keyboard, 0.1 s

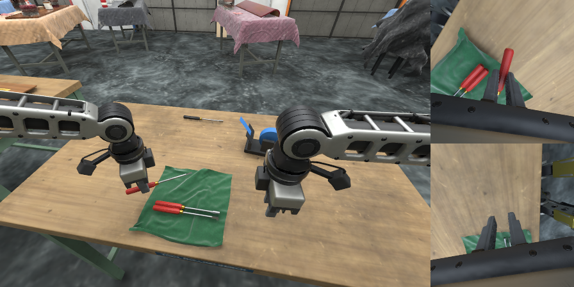R 121 374 203, 0 100 0, -9 0 -100, 22. L -191 416 283, 0 100 0, -37 0 93, 13. Base. Camera 1325, 0 68 73, 100 0 0

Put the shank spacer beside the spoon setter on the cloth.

L> d10 s5 e3 x7
